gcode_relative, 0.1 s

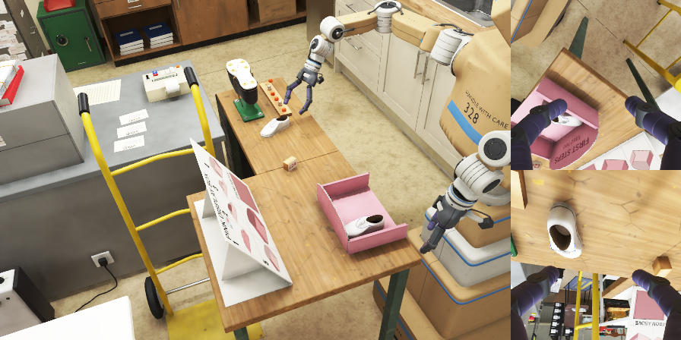R 448 -561 113, 57 18 -80, -27 96 2, 76, tips 0 -47 146, 0 46 146. L 405 197 177, 18 -18 -97, 73 69 1, 60, tips 0 39 146, 0 -38 147. Base. Camera 930 716 1026, -17 -73 -67, -94 31 -10

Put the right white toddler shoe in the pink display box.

T1 G91 G1 X4.0 Y-14.5 Z-6.5 A0.1 B-0.3 C0.3 S76.4
T2 G91 G1 X0.0 Y0.0 Z0.0 A0.0 B0.0 C0.0 S60.4
